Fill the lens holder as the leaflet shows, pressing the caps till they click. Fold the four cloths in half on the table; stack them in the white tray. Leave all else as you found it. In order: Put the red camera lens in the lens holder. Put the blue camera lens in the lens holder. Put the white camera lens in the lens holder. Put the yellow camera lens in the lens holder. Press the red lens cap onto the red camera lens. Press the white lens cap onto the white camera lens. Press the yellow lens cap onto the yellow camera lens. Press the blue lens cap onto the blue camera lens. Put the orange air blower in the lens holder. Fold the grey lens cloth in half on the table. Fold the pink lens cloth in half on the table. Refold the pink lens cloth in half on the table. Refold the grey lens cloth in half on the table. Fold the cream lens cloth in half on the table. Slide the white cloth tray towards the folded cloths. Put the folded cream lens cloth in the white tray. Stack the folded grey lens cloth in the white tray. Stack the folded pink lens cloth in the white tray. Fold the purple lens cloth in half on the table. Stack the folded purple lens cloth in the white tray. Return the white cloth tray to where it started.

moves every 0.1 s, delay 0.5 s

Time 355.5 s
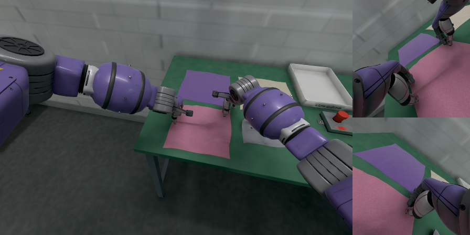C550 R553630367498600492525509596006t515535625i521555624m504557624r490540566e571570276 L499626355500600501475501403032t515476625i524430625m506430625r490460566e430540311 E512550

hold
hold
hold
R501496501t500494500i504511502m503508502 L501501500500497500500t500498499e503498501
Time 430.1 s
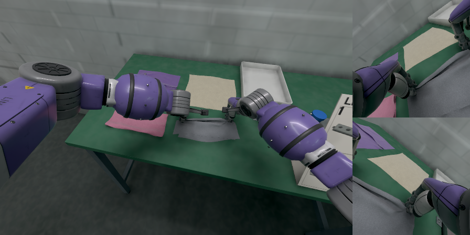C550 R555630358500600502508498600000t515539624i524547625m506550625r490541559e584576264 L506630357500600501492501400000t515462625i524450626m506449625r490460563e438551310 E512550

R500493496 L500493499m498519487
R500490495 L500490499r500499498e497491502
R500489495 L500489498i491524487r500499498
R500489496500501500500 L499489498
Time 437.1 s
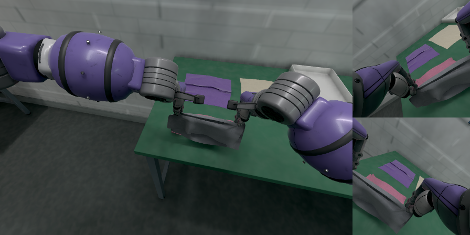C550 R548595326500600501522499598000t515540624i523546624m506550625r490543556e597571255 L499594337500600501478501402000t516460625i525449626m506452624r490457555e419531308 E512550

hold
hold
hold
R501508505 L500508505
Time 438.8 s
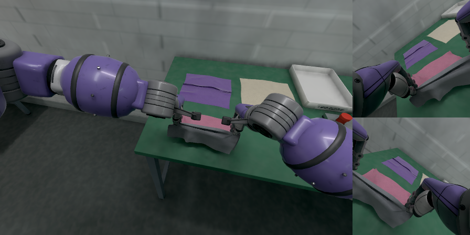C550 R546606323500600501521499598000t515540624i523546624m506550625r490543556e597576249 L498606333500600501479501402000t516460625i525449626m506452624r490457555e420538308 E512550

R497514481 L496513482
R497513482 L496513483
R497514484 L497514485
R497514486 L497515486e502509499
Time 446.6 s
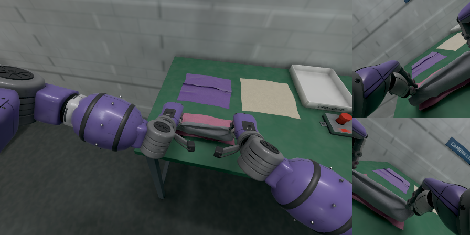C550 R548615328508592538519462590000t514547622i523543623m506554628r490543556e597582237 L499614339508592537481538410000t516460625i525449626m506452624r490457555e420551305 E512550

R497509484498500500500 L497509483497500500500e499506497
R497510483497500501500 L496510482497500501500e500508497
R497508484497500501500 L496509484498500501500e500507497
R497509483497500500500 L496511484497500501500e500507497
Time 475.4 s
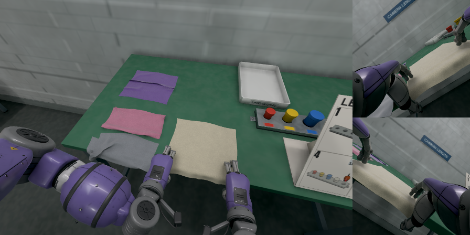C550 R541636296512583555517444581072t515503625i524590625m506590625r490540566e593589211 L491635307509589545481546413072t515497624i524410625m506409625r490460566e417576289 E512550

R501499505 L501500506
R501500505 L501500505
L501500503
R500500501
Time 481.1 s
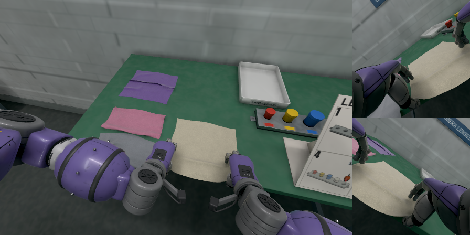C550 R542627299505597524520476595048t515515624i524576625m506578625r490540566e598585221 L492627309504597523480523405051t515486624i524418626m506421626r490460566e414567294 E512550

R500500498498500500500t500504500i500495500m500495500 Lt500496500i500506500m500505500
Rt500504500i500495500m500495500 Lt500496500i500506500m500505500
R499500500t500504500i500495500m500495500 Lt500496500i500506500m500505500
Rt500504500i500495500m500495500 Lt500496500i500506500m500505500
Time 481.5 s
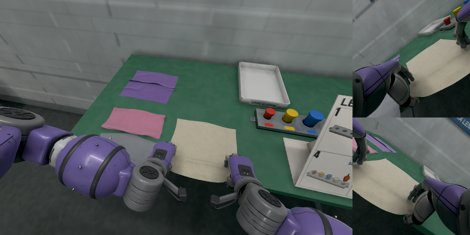C550 R542629297503599516521483596035t515520624i524569625m506571625r490540566e598585223 L492628307503599516479517404039t515481624i524426626m506428625r490460566e414566295 E512550

Rt500504500i500495500m500495500 Lt500496500i500506500m500506500
Rt500505500i500495500m500495500 Lt500496500i500506500m500506500
Rt500505500i500495500m500495500 Lt500495500i500507500m500506500
Rt500505500i500495500m500495500 Lt500495500i500507500m500506500
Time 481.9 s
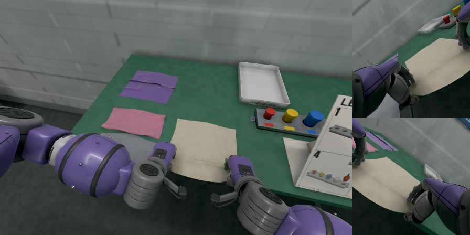C550 R541629297503599515521484597026t515524624i524564625m506566625r490540566e598585223 L492628307503599515479516403029t515477624i524432626m506434626r490460566e414566295 E512550

Rt500505500i500495500m500495500 Lt500495500i500507500m500506500
Rt499505500i499495500m500495500 Lt500495500i500507500m500506500
Rt499505500i499495500m500495500 Lt500495500i500507499m500506499
Rt500505500i500494500m500495500 Lt500495500i500508498m500506499
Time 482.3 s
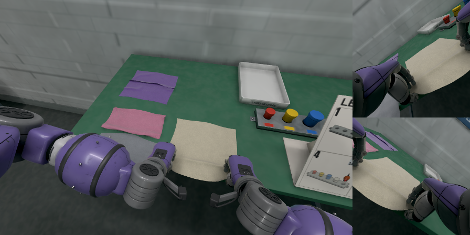C550 R541629297503599515521484597015t515529624i524558625m506560625r490540566e598585223 L492628307503599515479516403017t515472624i524440626m506441626r490460566e414566295 E512550

Rt500505500i500494499m500494500 Lt500495500m500506500
Rt500505500m500494500 Lt500495500
Rt500506500 Lt500494500
Rt500508499 Lt500493499i499501500
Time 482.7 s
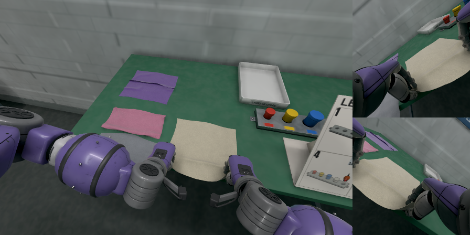C550 R541629297503599515521484597003t515535624i524552626m506554626r490540566e598585223 L492628307503599515479516403003t515466624i524448626m506448626r490460566e414566295 E512550

Rt501516495i497493497m499491495r500500499 Lt500491499
Rt504532485i494485493m498483489r500500497 Lt501485495i498504499m499507496
Rt507545472i492478488m496476483 Lt503468485i495513494m497515490r500500498
Rt507546471i491478488m496475483r500500497 Lt506455473i492520489m496523484r500500497
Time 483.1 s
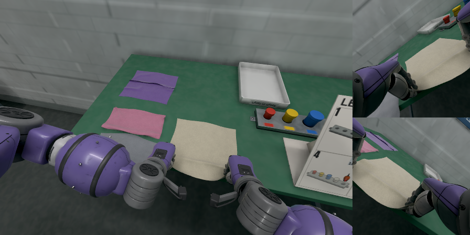C550 R541629297503599515521484597000t515537626i524548625m506550627r490540566e598585223 L492628307503599515479516403000t515464625i525452625m507452627r490460566e414566295 E512550

Ri491479488r500500497 Lt506454471i492521488m496523483
Rt506543473m497478485 Lr500500497
Rr500500497 Li492520489r500500497
Rr500500497
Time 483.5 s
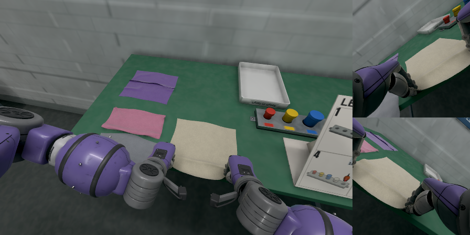C550 R541629297503599515521484597000t515540625i525547625m506549626r490540564e598585223 L492628307503599515479516403000t515461625i524452625m507451627r490460565e414566295 E512550

Lr500500497
Rm497480485r500501498
Rr500501498 Lr500499497
hold
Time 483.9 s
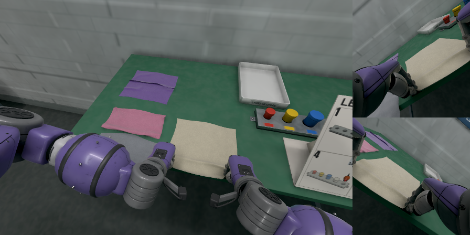C550 R541629297503599515521484597000t516542624i525548625m506546626r490540561e598585223 L492628307503599515479516403000t515460625i524453625m506452626r490460561e414566295 E512550

Rr500501499
Lr500499499
Rr500501499
Rr499501499 Lr500499499
Lr500499499
hold
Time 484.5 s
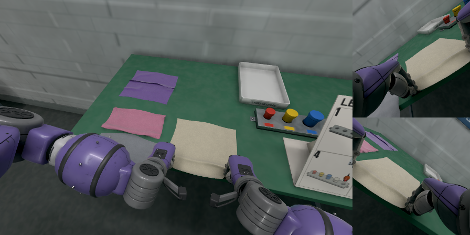C550 R541629297503599515521484597000t517542624i525548625m506546625r490542556e598585223 L492628307503599515479516403000t515460625i524453625m506452626r490458556e414566295 E512550

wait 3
B494500500
B481500500
L499499498 B465500500
B453500501
B447500501
B449500501
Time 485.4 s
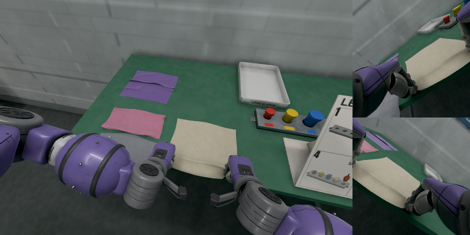C550 R541629297503599515521484597000t517542624i525548625m506546625r489543556e598585222 L492629307503599515479515403000t515460625i524453625m506452626r490457556e414566294 E512550

B458500500
B472500500
B489500500
hold
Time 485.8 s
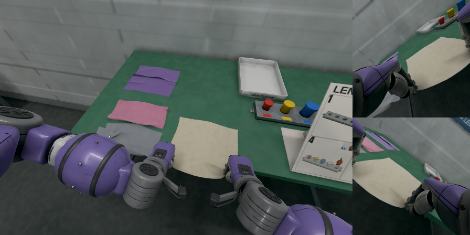C550 R541629297503599515521484597000t517542624i525548625m506546625r489543556e598585223 L492628307503599515479516403000t515460625i524453625m506452626r490457556e414566295 E512550

hold
B499500500
hold
hold
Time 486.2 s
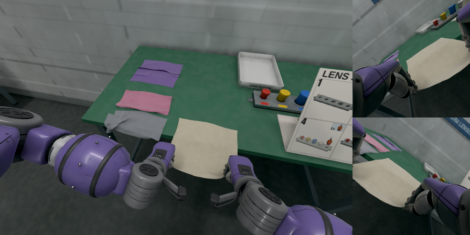C550 R541629298504599516521484596000t517542624i525548625m506546625r489543556e598585224 L492628308503599516479516404000t515460625i524453625m506452626r490457556e414566296 E512550

hold
hold
hold
hold
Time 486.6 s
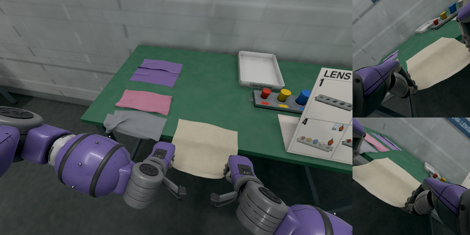C550 R541629297503599515521484597000t517542624i525548625m506546625r489543556e598585223 L492628307503599515479516403000t515460625i524453625m506452626r490457556e414566295 E512550

hold
hold
hold
hold
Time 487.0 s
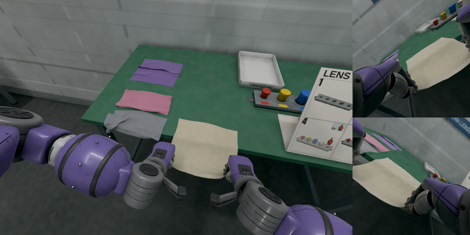C550 R541629297503599515521484597000t517542624i525548625m506546625r489543556e598585223 L492628307503599515479516403000t515460625i524453625m506452626r490457556e414566294 E512550

hold
hold
hold
hold
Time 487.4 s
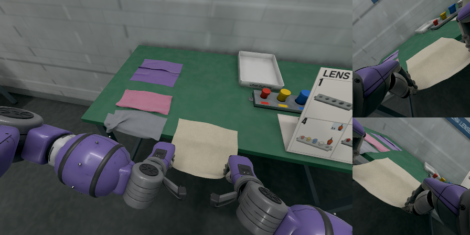C550 R541629297503599515521484597000t517542624i525548625m506546625r489543556e598585223 L492628307503599515479516403000t515460625i524453625m506452626r490457556e414566295 E512550

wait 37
R501491505 L501491504
R502481511 L503481509
R503477514 L504477512
R504478514 L503478512
R504478514 L503478512e500485508
R503479515 L503478513
R503481516 L504479514
R503483516501500500500 L504480516501501500500
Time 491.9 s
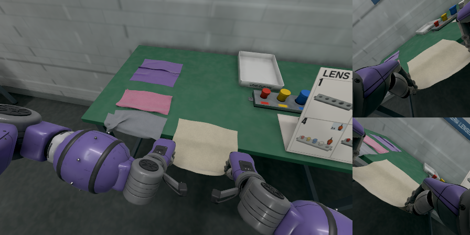C550 R542624300503599515521484597000t517542624i525548625m506546625r489543556e598584226 L493623310503599515479516403000t515460625i524453625m506452626r490457556e414563296 E512550

R504482516502500500500 L503480517502501500500
R504482515502500500500e502493514 L503480517
R503482515502500499500 L503480516502500499500
R503481516 L502480517e500486505
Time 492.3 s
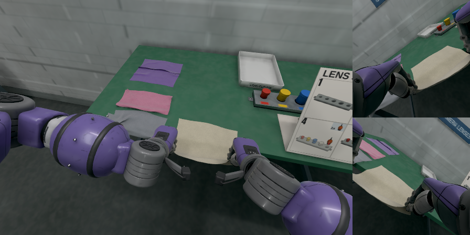C550 R543615306503599515521484597000t517542624i525548625m506546625r489543556e598582232 L494614315503599515479516403000t515460625i524453625m506452626r490457556e414557299 E512550

R504481517502500500500 L502479518502500499500e500485505
R505482518502500500500 L502479518502500500500
R505481519502500500500 L503479518502500500500
R505479520502500500500 L505477521502500499500
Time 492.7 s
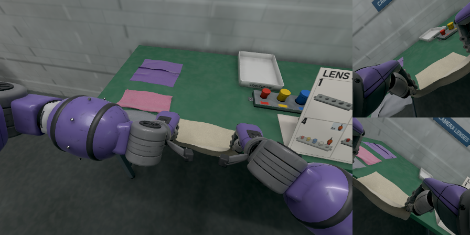C550 R545607313504598518521482596000t517542624i525548625m506546625r489543556e599580238 L496605322504598517479518404000t515460625i524453625m506452626r490457556e414552301 E512550

R505479519503500499500 L506478523502500499500
R505479519503500499500 L505478524503500500500
R504478520503500500500 L505477523503500500500e504486505
R503478521 L504477522502500499500e504486504
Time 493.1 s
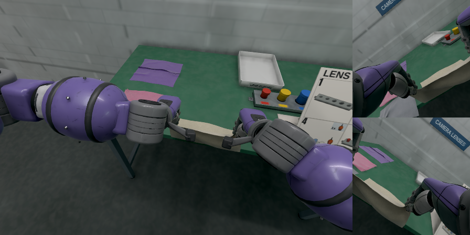C550 R547599321504598520521480596000t517542624i525548625m506546625r489543556e598577244 L496596330504598520479521404000t515459625i524453625m506452626r490457556e414546303 E512550

R503482520501500500500 L504480520e503488504
R503484519 L504483519
R504486519 L504485518501500500500
R504486519501500500500 L504485518
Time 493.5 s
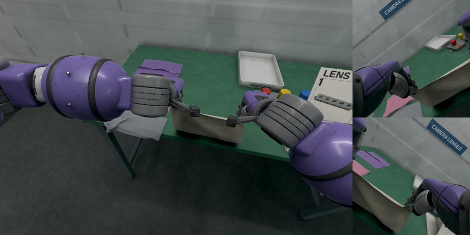C550 R549590329505597524521476595000t517542624i525548625m506546625r489543556e597574251 L499586340505597523479524405000t515459625i524453625m506452626r490457556e415541305 E512550

R504486519e497489512 L504486519
R504486519 L505486520
R504489521 L506488522
R505492525 L506491524t506455472
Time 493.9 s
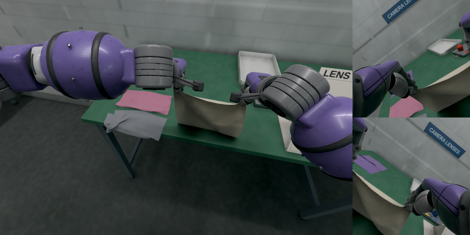C550 R550581338505597525521475595000t517542624i525548625m506546625r489543556e595571257 L501578349506597524479525405000t515459625i524453625m506452626r490457556e417537307 E512550

R505492525 L506492525
R504493523 L505493523
R503495514 L503495514
hold
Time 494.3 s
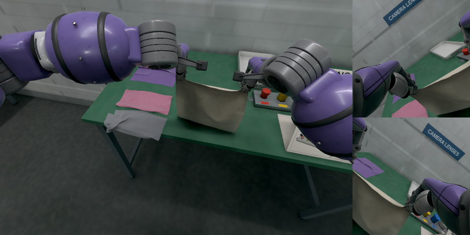C550 R552576346505597525521475594000t517542624i525548625m506546625r489543556e593567263 L503572357506597525479526406000t516459625i524453625m506452626r490457556e420534309 E512550

hold
hold
hold
hold
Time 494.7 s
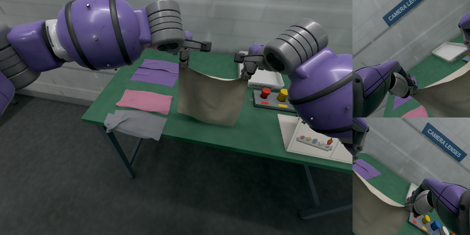C550 R554573356505597525521475595000t517542624i525548625m506546625r489543556e590564268 L505569367506597525479525406000t516459625i524453625m506452626r490457556e424533310 E512550

hold
hold
hold
hold
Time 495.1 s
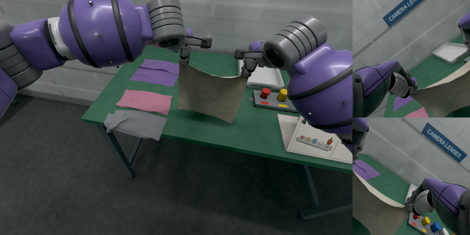C550 R554573357505597525521474594000t517542624i525548625m506546625r489543556e590564268 L505569368506597525479526406000t516459625i524453625m506452626r490457556e424533310 E512550

hold
hold
hold
hold
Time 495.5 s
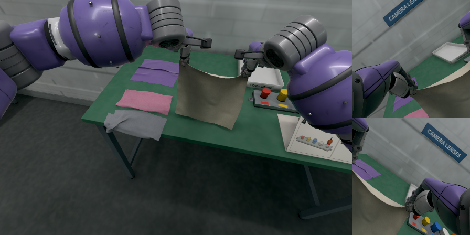C550 R554573357505597525521474594000t517542624i525548625m506546625r489543556e590564268 L505569368506597525479526406000t516459625i524453625m506452626r490457556e424533310 E512550

hold
hold
hold
hold
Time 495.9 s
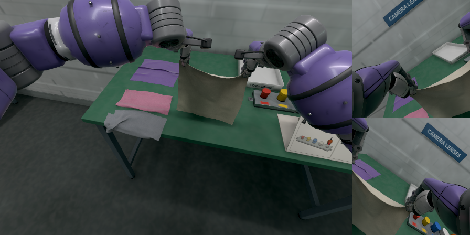C550 R554573357505597525521474594000t517542624i525548625m506546625r489543556e590564268 L505569368506597525479526406000t516459625i524453625m506452626r490457556e424533310 E512550

hold
hold
hold
hold
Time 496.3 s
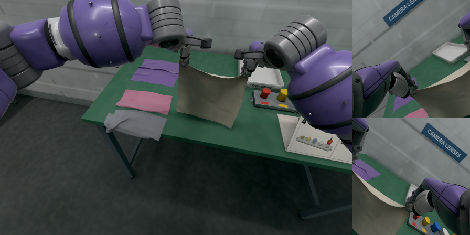C550 R554573357505597525521474594000t517542624i525548625m506546625r489543556e590564268 L505569368506597525479526406000t516459625i524453625m506452626r490457556e424533310 E512550

hold
hold
hold
hold
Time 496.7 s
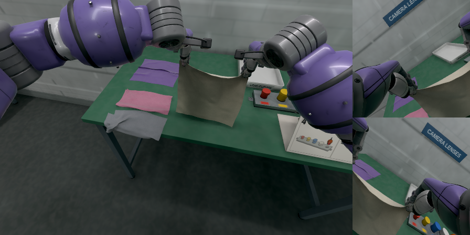C550 R554573357505597525521474594000t517542624i525548625m506546625r489543556e590564268 L505569368506597525479526406000t516459625i524453625m506452626r490457556e424533310 E512550

hold
hold
hold
hold
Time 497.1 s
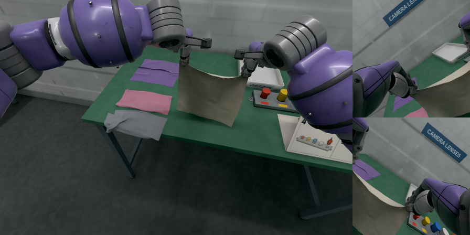C550 R554573357505597525521474594000t517542624i525548625m506546625r489543556e590564268 L505569368506597525479526406000t516459625i524453625m506452626r490457556e424533310 E512550

hold
hold
hold
hold
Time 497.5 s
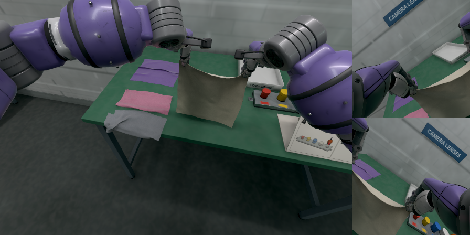C550 R554573357505597525521474594000t517542624i525548625m506546625r489543556e590564268 L505569368506597525479526406000t516459625i524453625m506452626r490457556e424533310 E512550

hold
hold
hold
hold
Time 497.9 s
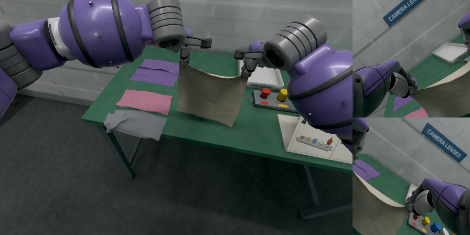C550 R554573357505597525521474594000t517542624i525548625m506546625r489543556e590564268 L505569368506597525479526406000t516459625i524453625m506452626r490457556e424533310 E512550

hold
hold
hold
hold
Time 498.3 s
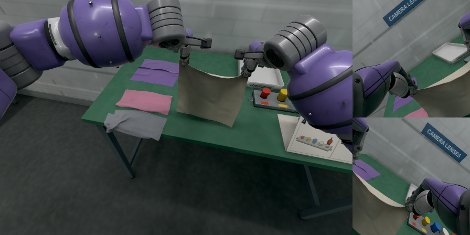C550 R554573357505597525521474594000t517542624i525548625m506546625r489543556e590564268 L505569368506597525479526406000t516459625i524453625m506452626r490457556e424533310 E512550

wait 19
R503499509498500500500 L502499510498500500500e505494502
R507498519497500500500 L503498520497500501500
R508497524497500501500 L503498525497500501500
R507499521497500501500 L502501521497500501500
R503503508497500501500 L500504507497500501500
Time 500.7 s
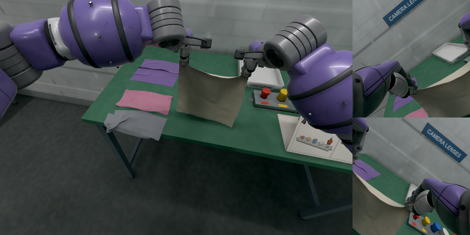C550 R554573357505597525521474594000t517542624i525548625m506546625r489543556e590564268 L505569368506597525479526406000t516459625i524453625m506452626r490457556e424533310 E512550

R500509496497500501500 L498508493497500501500
R499512490497500500500 L496512486497500501500
R498512489497500500500 L496512486497500500500
R497510487 L496510486
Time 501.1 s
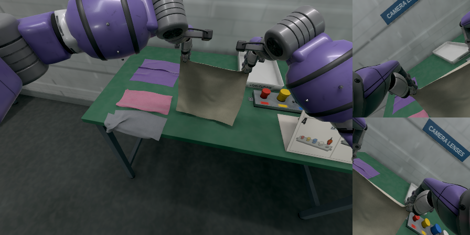C550 R557572364504598521521479595000t517542624i525548625m506546625r489543556e587560273 L506569375505598521479521405000t516459625i524453625m506452626r490457556e430531312 E512550

R497507485e508504491 L496507485
R497506483 L497505484
R498505482 L496505484
R497505483 L496506484e493499498
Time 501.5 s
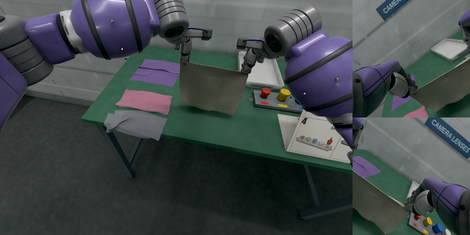C550 R557576363504599516521483596000t517542624i525548625m506546625r489543556e587562272 L506573373503599516479517404000t516459625i524453625m506452626r490457556e428533311 E512550

R497506483 L496506483
R497507484 L496506483
R497507484 L496507484
R497508485 L496507485
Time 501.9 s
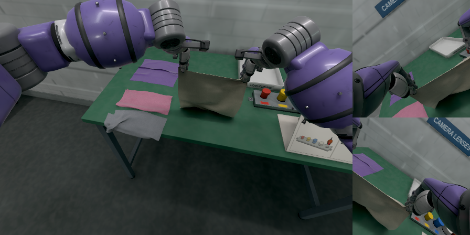C550 R555579356503599516521484596000t517542624i525548625m506546625r489543556e590564268 L504575366504599516479516404000t516459625i524453625m506452626r490457556e424535310 E512550

R497509485 L496507485
R497508485 L497508485
R497509485 L497509485
R497510485 L496510485
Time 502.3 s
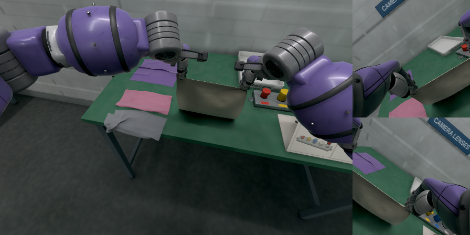C550 R554581349503599516521484596000t517542624i525548625m506546625r489543556e592567264 L503578359504599516479516404000t516459625i524453625m506452626r490457556e421535309 E512550

R497512485 L496512486
R497512485 L496513486
R497512485 L496512485
R497514485 L496512485e496503497
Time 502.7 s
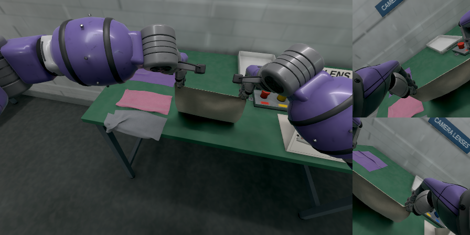C550 R552585342503599516521484596000t517542624i525548625m506546625r489543556e594570259 L501581352504599516479516404000t516459625i524453625m506452626r490457556e419538307 E512550

R497513486 L496511487
R499507491 L498507492
R500503497
hold
